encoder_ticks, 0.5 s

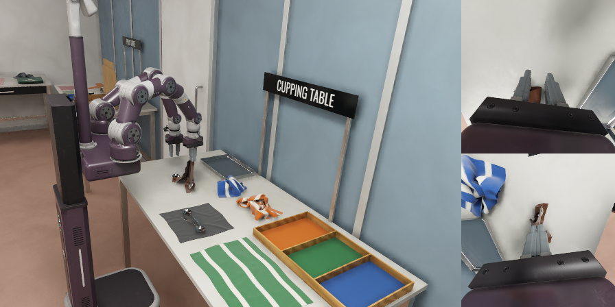R joints -21 20 51 69 0 41 -73, 453 -35 188, 0 0 -100, -100 -8 0, 2. L joints 7 55 2 102 -1 21 -97, 471 242 112, 0 1 -100, 100 -1 0, 30. Torso joints 804. Base. Camera -324 -1560 885, 52 78 -36, 84 -53 6
1805,2278,2624,2828,2048,2509,1213,2,2129,2674,2065,3212,2037,2289,948,30,804,0,0,2048

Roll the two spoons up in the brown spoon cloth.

1829,2203,2690,2923,2049,2424,1169,0,2129,2674,2065,3211,2037,2289,948,30,804,0,0,2048
